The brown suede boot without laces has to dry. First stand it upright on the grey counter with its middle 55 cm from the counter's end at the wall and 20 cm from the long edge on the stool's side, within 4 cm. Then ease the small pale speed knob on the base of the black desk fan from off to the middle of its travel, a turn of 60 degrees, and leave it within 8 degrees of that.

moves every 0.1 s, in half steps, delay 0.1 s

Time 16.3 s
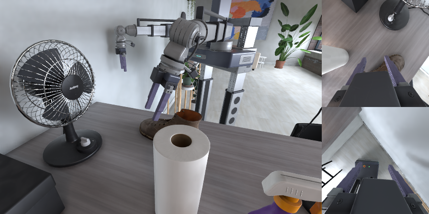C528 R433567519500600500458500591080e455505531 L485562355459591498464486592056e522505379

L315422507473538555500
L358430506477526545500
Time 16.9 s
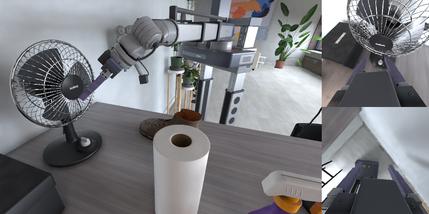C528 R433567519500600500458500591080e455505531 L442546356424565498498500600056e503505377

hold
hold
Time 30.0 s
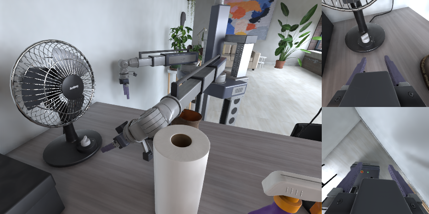C528 R434619519500600500458500591080e455556531 L452597357434564539552500586056e506556354

done
